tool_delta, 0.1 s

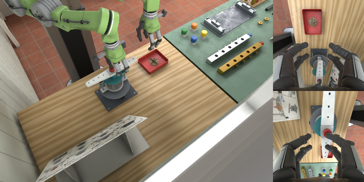R -85 662 523, 6 100 4, -58 0 81, 38, tips 19 -27 147, 18 27 147, -18 27 147, -18 -28 146. L 53 650 668, 0 100 0, 58 0 -82, 55, tips 18 36 147, 18 -36 146, -18 -36 146, -18 35 146. Base. Camera 901, 0 85 52, 100 0 0

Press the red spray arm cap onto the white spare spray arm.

R501502507500500500501t500500500i500500500m500501500r500500500 L500499500500500500501i500500500m500500500 B500500500
